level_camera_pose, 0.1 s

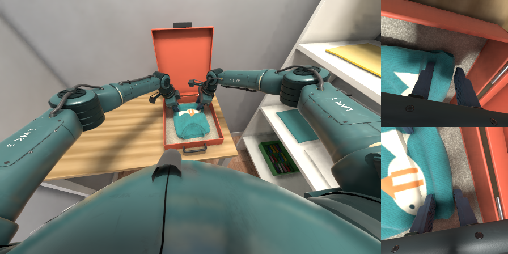R 42 498 530, -31 94 17, -7 -20 98, 31. L -75 499 517, 22 95 24, -17 -20 96, 33. Base. Camera 539, 0 80 60, 100 0 0
R511624383469594517493480598031 L481625379522595524483480596033 B500500500

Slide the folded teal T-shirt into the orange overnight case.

R510624383469594517494480598037 L481625379522595524482480596038
